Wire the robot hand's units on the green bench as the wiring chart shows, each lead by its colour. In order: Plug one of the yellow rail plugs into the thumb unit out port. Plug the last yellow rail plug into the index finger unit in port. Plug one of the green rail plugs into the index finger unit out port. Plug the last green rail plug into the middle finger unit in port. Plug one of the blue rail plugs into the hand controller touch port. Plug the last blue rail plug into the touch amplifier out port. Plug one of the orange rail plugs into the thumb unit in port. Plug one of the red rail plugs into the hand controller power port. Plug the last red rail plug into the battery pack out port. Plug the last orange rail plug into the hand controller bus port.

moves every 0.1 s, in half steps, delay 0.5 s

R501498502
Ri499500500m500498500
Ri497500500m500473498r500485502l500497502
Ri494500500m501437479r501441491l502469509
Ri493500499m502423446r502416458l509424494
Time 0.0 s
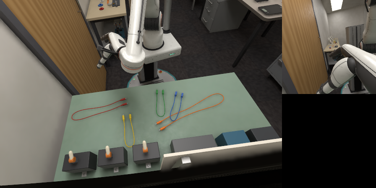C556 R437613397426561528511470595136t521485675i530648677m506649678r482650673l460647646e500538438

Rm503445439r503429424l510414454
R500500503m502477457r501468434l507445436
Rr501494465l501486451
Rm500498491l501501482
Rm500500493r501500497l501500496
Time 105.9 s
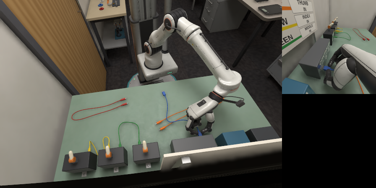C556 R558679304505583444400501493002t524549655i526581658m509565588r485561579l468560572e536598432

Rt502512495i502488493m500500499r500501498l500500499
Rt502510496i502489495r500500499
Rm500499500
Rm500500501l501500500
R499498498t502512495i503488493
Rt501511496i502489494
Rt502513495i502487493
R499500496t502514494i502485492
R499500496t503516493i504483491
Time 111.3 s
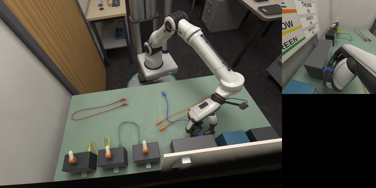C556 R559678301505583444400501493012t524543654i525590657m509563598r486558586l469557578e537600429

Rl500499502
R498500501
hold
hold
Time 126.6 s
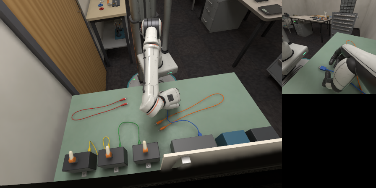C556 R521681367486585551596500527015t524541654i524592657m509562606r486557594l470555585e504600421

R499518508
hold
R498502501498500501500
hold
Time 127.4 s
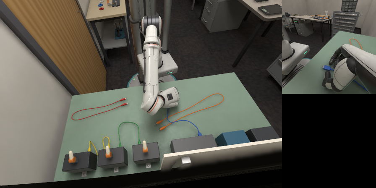C556 R521687373485585551596500528015t524541654i524592657m509562606r486557594l470555585e504598423

R498500501
hold
R500500503
R500500503t500504500i500497500
Rt500507500i501495500
Rt500506500
Rt500503500i501495500
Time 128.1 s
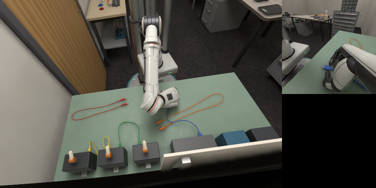C556 R520687373485585551596500528015t524541654i524592657m509562606r486557594l470555585e504598423

Ri500495500
Rt500501500i500495500
Rt500502500i500495500
Rt500503500i501494500
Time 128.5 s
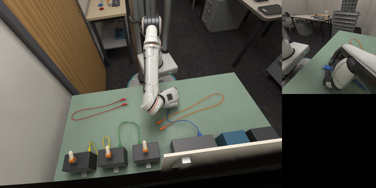C556 R520688373485585551596500528007t524547654i525588657m509561606r486557594l470555585e504598423

R500500500t500502499i500497498m500500499r500500499
Rt501508496i502491495m500500496r500500496l500501497
R500502503t502515492i503486491m500499495l501500496
Rt502516492i503485491m500500495r500500496l501501496
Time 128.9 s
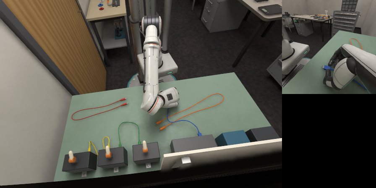C556 R520688373485585551596500528003t525548655i525584657m509561606r486557594l470555585e504598423

Rt502517493i503483491m500500495r500500496l501501496
Rm500500495r500500496
Rm500500496r500501496l500501497
Rm500500496r500501496l500501497
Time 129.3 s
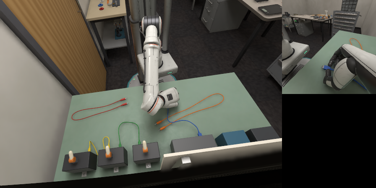C556 R521688373485585551596500528001t525549654i526582656m509561602r486557591l470556582e504598423

Rt502517492m500500496r500501496l500501497
Rm500500496r499501496l500501497
Rm500501497r499501497l500501497
hold
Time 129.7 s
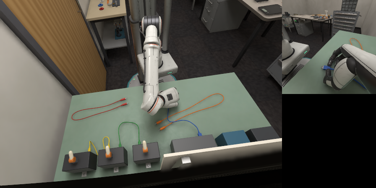C556 R521688373485585551596500528000t525550654i529581657m509561596r486557586l470557578e504598423

Rm500502498r500502498l500501498
R500496503
R500476503500506500500
R502452499497514500500
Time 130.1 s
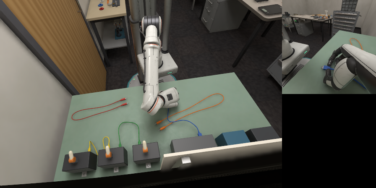C556 R521688373485585551596500528001t525550654i529581657m509562591r486559581l469559573e504598423

R514442489492528499500
R531446477487542497500
R540456470483552498500
R546466467480558501500
R549476468478560502500
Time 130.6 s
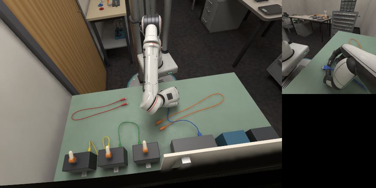C556 R521683373487585551597501523001t525550654i529581657m509564589r486560580l469560572e504596426

R548480471478560502500
R548484476478560505500
R547486479479562507500t503517492r499501499
R547488482485562504500
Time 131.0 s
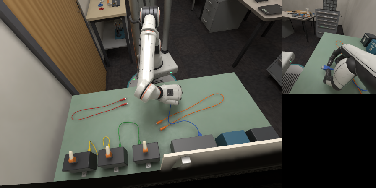C556 R530674366504590544599502488001t525550654i529581657m509564589r486560580l469560572e503589437

R547490485493562501500
R548494486494562499500
R548496489494560499500
R542496494494554499500
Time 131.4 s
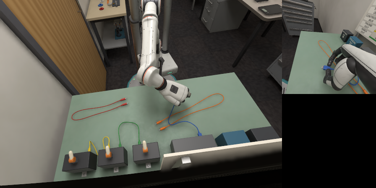C556 R541671359515595528584503446001t525550654i529581657m509564589r486560580l469560572e506582455

R537496495497548500500
R535498495497544500500
R530500496497540500500
R526498497497534500500t504517492
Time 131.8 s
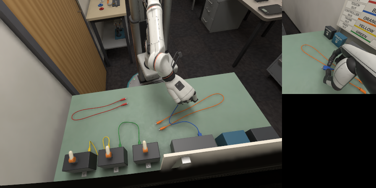C556 R552670355524595517552502414001t525550654i529581657m509564589r485561579l469560572e508580469

R526498497497532500500
R526500494498532501500
R526502494498530501500
R525500492498530501500
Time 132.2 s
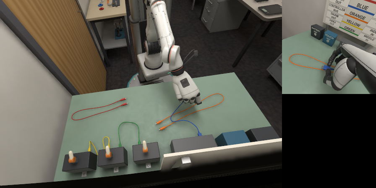C556 R559670353529595508521502402001t525550654i529581657m509564589r485561579l469560572e507580477

R525502492500532500500
R525502490500534500500
R527504486500538500500
R530502480500542500500
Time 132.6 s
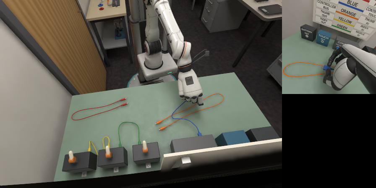C556 R565670351530596500497501400001t526550654i529581657m509564589r485561579l469560572e507580478

R532506476499546498500
R535508471497554497500
R536512465495560494500
R535514458491560489500
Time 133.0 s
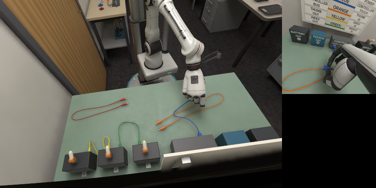C556 R571671348529595493471501404001t526550654i529581657m509564589r485561579l469560572e509580474

R533516455487560487500
R532516450484560487500
R532518448483558488500
R532520445484556493500t505517492
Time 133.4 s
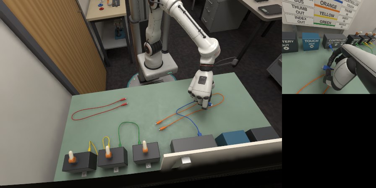C556 R578672341526594480437501423001t526550654i529581657m509564589r485561579l469560572e518581463

R530518442483552496500
R526518440486546496500
R518516443490534498500
R510512455494518499500
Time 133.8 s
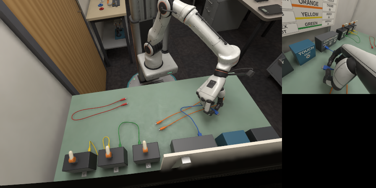C556 R585675330521589458409501458001t526550654i529581657m509564589r485561579l469560572e533588448

R503506469
R499502486
hold
R498498501
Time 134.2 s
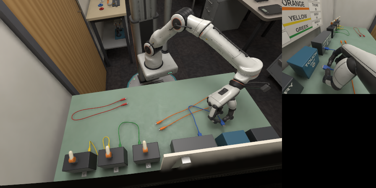C556 R590679316506584445400501490002t528549654i529581657m509564589r485561579l469560572e549604433

hold
hold
R497498497502500499500
R499498493503500500500
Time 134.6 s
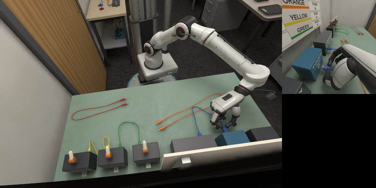C556 R591680312504583444400500493002t528549654i529581657m509564589r485561579l469560572e551608429

R499500493504500499500
R499500493503500500500
R498496494
R499498496
R498498494
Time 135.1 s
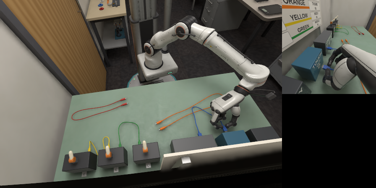C556 R591680312505583445400501493002t528550654i529581657m509564589r485561579l469560572e551608429

R499498493
R499496493
hold
R498498501
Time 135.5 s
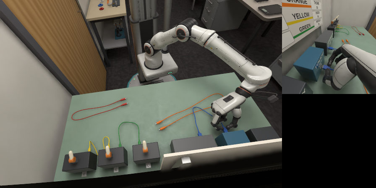C556 R591680310504584446400500493002t528549654i529581657m509564589r485561579l469560572e552610427

hold
hold
hold
hold
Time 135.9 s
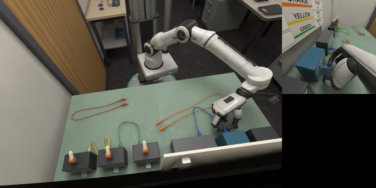C556 R591680309504584446400501493002t527550654i529581657m509564589r485561579l469560572e552611426

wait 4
R497496500
hold
hold
R496498498
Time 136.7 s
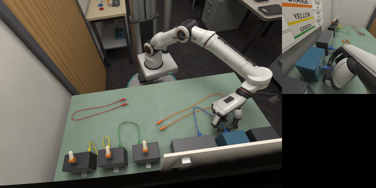C556 R591680309504584446400501493002t528549654i529581657m509564589r485561579l469560572e552611427

R497498497
R496498495
R498498494
R499496493
R501496492
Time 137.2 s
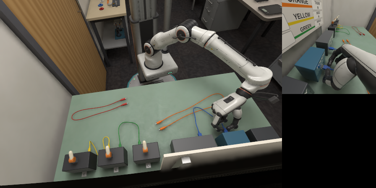C556 R591680309504584446400501493002t528549654i529581657m509564589r485561579l469560572e552611427

R500498490
R500498490
R501498489
R500498487
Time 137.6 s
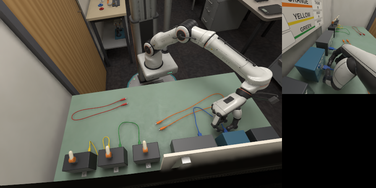C556 R591680309504584446400501493001t527550654i529581657m509564589r485561579l469560572e552611426

R500500487
hold
R499500493
hold
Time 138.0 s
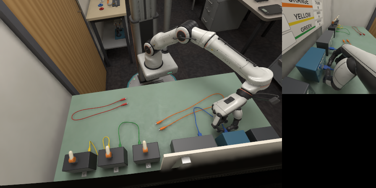C556 R591680308504584446400501493002t527550654i529581657m509564589r485561579l469560572e553612426

hold
R497500497
R497500500
R497500505
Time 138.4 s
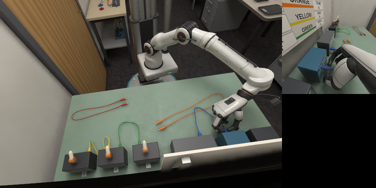C556 R591680307504584446400501493002t527550654i529581657m509564589r485561579l469560572e553613425

R495500507
hold
hold
hold
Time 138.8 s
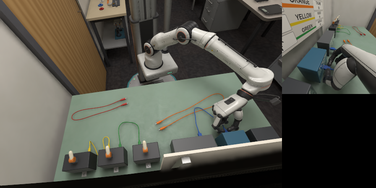C556 R591680307505584446400501493002t527550654i529581657m509564589r485561579l469560572e553612425

Rt502509496i500491495
Rt500500499i500499500
Rt500499500i500501500
Rt500498500i500502500
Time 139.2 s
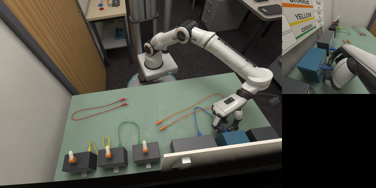C556 R591680307505584446400501492002t528549654i529581657m509564589r485561579l469560572e552612426

Rt500498500i500502500
Rt500498500i500503500
Rt498494500i498508500m500499506r500498505l501498505
Rt497495500i497507499m500498510l500498504
Rt497498500m500498511r501496506l501497508
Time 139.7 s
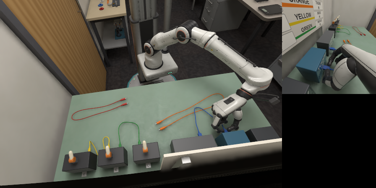C556 R591680308504584446400501493005t528547655i529583657m509564589r485561579l469560572e552612426

Ri498501500m500500508r500499507l500499505
Rt499501500m500500506l500500505
Ri499500500r500500506l501500502
Rr500500503l501500502
Rr500500503l501500502
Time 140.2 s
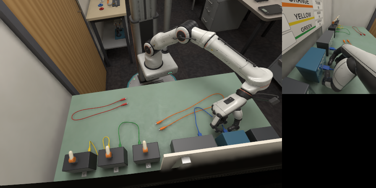C556 R591680308504584446400501493013t526542655i527590657m509562597r485559584l469558576e552612426

Rl500500502
R498486507t499494500i499505500m500501501
R497464515500504500500t498489501i498511501l501499501
R480448527494510499500t495485511i496515511l501499501
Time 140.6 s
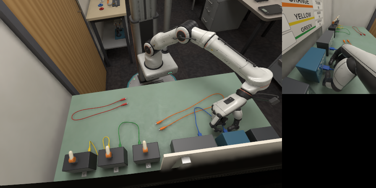C556 R591680308504584446400501493012t525542655i525591657m509561605r486557591l469557582e552612426

R455444537489518499500t496486518i497517521
R431458542484526500500t499488518
R414476537481532502500t503494510
R404494535480536504500t502498504i501501502
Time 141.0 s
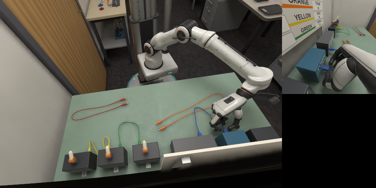C556 R591677309504584446400500494020t524537655i524596657m509562605r486557593l469556584e552610427

R400502533484540506500t502500501
R400502533491542505500t500499501
R402502532495544504500t499498501
R402502529498546501500
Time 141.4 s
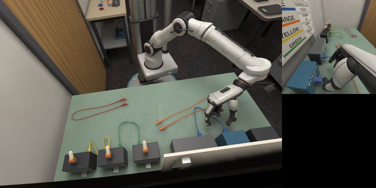C556 R578668316494578437401501510046t522521675i521613678m509562606r486557594l470556585e546601434

R402504529500546503500t499499500
R400502530500546503500
R402502532501546502500
R400502530504544499500
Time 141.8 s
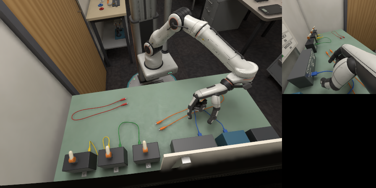C556 R556668323474571435408501538047t523520677i522614678m509562606r486557594l470556585e541598434

R399502529511542491500
R398502530514540486500
R398502530513536484500
R407510525511530488500
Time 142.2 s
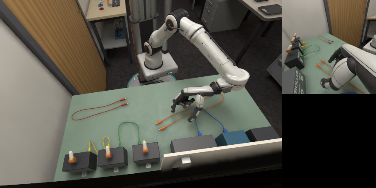C556 R534668330454571446424501565048t521519677i522614678m509562606r486557594l470556585e537599431

R418518521508524491500
R443526513503514495500
R468528505502506499500
R486524501
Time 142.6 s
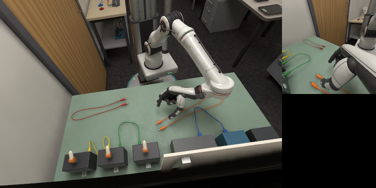C556 R513669337449579466445501584048t521519677i522614678m509562606r486557594l470556585e528598427

hold
hold
hold
hold
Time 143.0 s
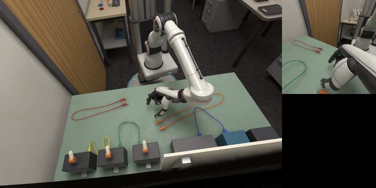C556 R500674340449582475456500590048t522519677i522614678m509562606r486557594l470556585e522598425

B501501500
B507507500
R500500500 B517517500
B525525500
B525526500
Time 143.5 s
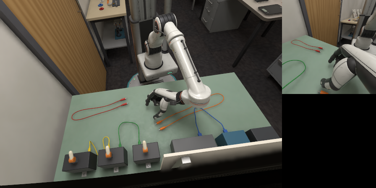C556 R499676340449582475456499590048t522519677i522614678m509562606r486557594l470556585e522598425

B517518500
hold
hold
hold
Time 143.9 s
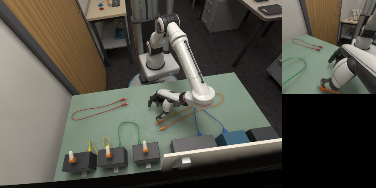C556 R507676336449582475456500590048t522519677i522614678m509562606r486557594l470556585e530598420

hold
hold
hold
R487506497
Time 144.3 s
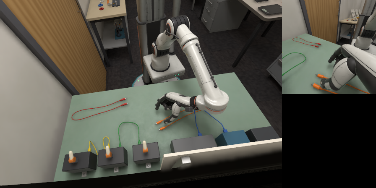C556 R513676333448582475456499590048t522519677i522614678m509562606r486557594l470556585e536598418

R475514495
R476522493
R486522499497502500500
R492516509498508501500
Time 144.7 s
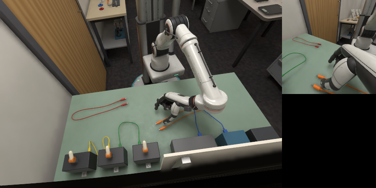C556 R513676333449582475456499590048t522519677i522614678m509562606r486557594l470556585e536598417

R494506521500514500500
R495500522500518500500
R496498524500518500500
R496500524500518500500
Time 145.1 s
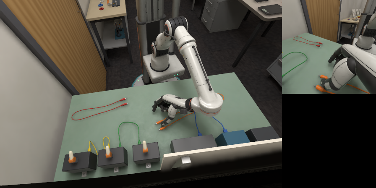C556 R509681332448582475456500590048t522519677i522614678m509562606r486557594l470556585e535599416

R495500525502516499500
R493502526502514499500t498501500
R493500526502510499500t498502500i499497497
R496494517t499502500i500492487
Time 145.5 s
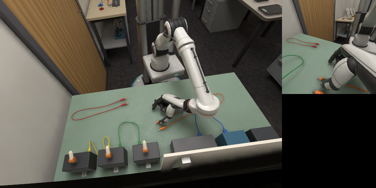C556 R508681336445582481467500595049t522518677i522614678m509562606r486557594l470556585e534600415

R499486506503500500500t499501500i502488479
R505484496501496502500i502490483
R510488490500494500500i502490491
R511494485500494500500i501490498
